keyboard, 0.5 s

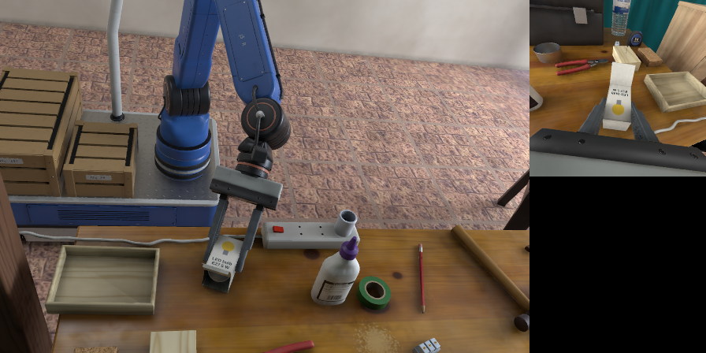R 40 696 518, -19 62 -76, -97 0 24, 49. Camera 726, 11 67 73, 99 -16 0

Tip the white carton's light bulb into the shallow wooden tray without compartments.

> a11 r51 s4 i1 e9 l1 x1
